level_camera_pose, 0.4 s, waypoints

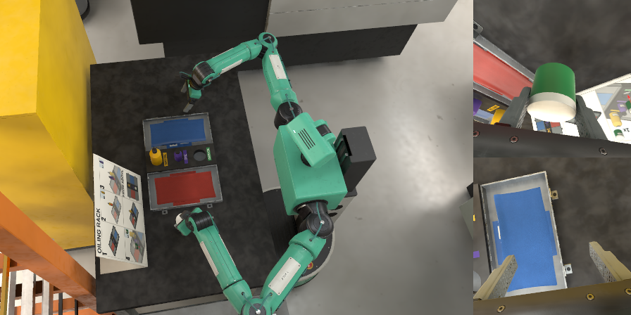R -142 1678 1159, -42 91 -6, -15 0 99, 100. L -121 1710 587, -38 87 32, -66 0 -75, 57. Base. Camera 1842, 5 89 46, 100 -6 0
R465920540458591494485500599100 L470927397462587532434500425057 B500500500

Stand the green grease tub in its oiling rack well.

R464920540 L478928436463587533434500425053
